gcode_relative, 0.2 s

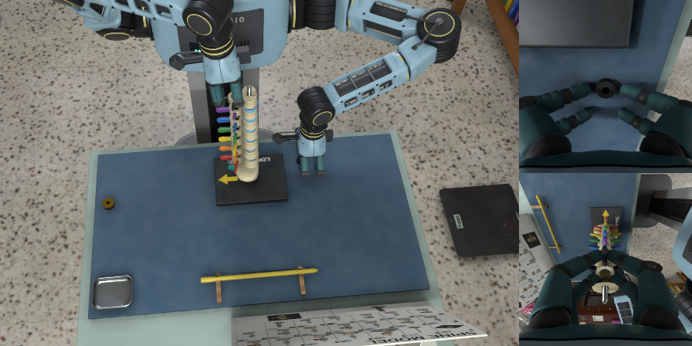R 375 11 329, 1 13 -99, -100 0 -1, 2, tips 19 -10 128, 19 8 128, -19 14 130, -19 -16 130. L 328 194 1, 0 0 -100, -100 -1 0, 32, tips 18 24 109, 19 -24 109, -19 -25 109, -19 24 109. Base. Camera 1106 1 1219, -53 5 -85, 8 100 1

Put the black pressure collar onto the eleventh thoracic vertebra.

T1 G91 G1 X0.0 Y0.0 Z0.0 A0.0 B0.0 C0.0 S0.0
T1 M100 (thumb) 0.0 -2.8 1.5
T1 M100 (index) 0.0 4.3 2.5
T1 M100 (middle) 0.0 5.2 3.6
T1 M100 (ring) 0.0 -5.2 3.2
T2 G91 G1 X0.0 Y0.0 Z0.0 A0.0 B0.0 C0.0 S31.1
T2 M100 (thumb) 0.0 -5.8 -0.2
T2 M100 (index) 0.0 6.7 -0.4
T2 M100 (middle) 0.0 6.8 0.1
T2 M100 (ring) 0.0 -6.6 0.4
